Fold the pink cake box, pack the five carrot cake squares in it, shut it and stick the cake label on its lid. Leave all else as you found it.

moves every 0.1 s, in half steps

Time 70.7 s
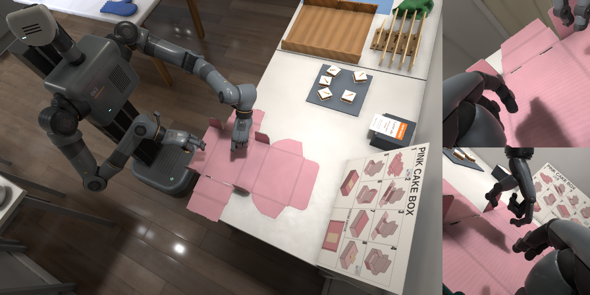C562 R435725360529596494593471479086t517494624i528596626m506598624r487540567e327726331 L483731364500600502526498597029t517485608i527423609m506456575r487460567e438696452

R503584502499502490500t500510500i499491499m500488500 L501576503
R503576502498502492500t500504500i500498499m500495500 L500564500
R506564501t500506500i500496500m500496500 L497554501
R520544493t500507500i500495500m500497500r500500499 L499538502
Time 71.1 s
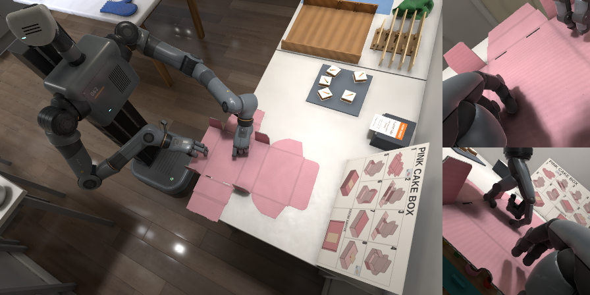C562 R436740361533594493592466478071t517503624i528590625m506590624r487540567e318727334 L483743363501600501526498596029t517485608i527423608m506456575r487460567e435700451

R540520484t500502500i500497500m500498500r500499500e525496489 L501520503i500499501
R545500478502500501500t500501500r500500501e540494484
R536488482501500505500t500499500i500501500r500500501
R522476490503500511500 Li500499502
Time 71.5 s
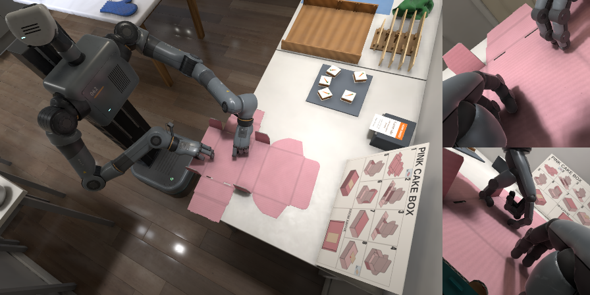C562 R443740357530595493593469478072t516500623i527588624m506589624r487540567e324726332 L483743363501600501526498596028t517484607i527423608m506456575r487460567e435700451

R517466494505500519500t500505500 Lt501501501
R520462493505500526500t500507501
R527458490507500527500t501508501 Lt501502501
R533460487507500527500t501509501 Li500498503
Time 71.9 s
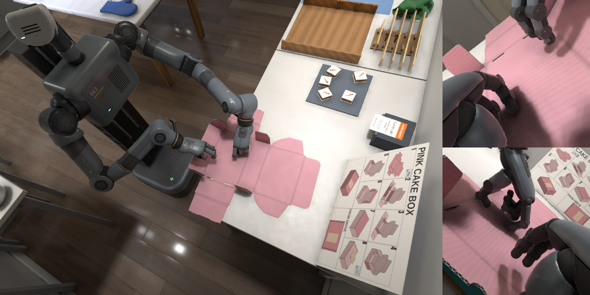C562 R446733355513599498596487477073t516499623i527589624m506589624r487540567e337724330 L484743363501600501526499596028t517484607i527424608m506456575r487460567e435700451

R539466486506500529500t501511501 Lt501502501
R541474485505500526500t501511501 Li500497503
R541482485506498525500t501511501
R536502486506500522500t502511500 Li500496503
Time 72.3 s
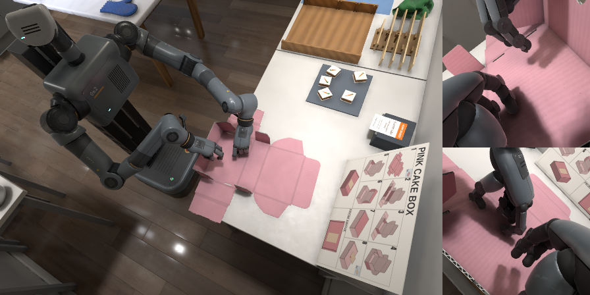C562 R453729353496600502597504477069t516503623i527589624m506589624r487540567e353719330 L483743363501600501526499596028t517484608i527424608m506456575r487460567e435700451

R529528487503500518500t502510500 Lt502502501
R519546488504500514500
R510552492502500508500 Li501495503
R505542496500500504500t500504501 Lt501503501
